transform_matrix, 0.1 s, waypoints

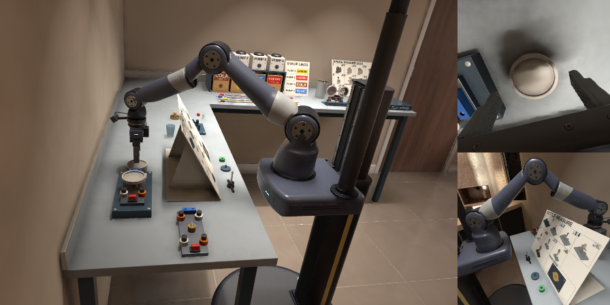R 611 -239 67, 0 0 -100, 1 -100 0, 96. Base. Camera 554 989 676, -22 -88 -43, -98 19 11
matrix: 1.000 0.008 -0.001 0.611 0.008 -1.000 0.000 -0.239 -0.001 0.000 -1.000 0.067; gripper: 0.096
base: 0.000 0.000 0.000

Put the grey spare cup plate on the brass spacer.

matrix: 1.000 -0.003 0.001 0.611 -0.003 -1.000 0.000 -0.239 0.001 0.000 -1.000 0.057
base: 0.001 0.000 -0.001
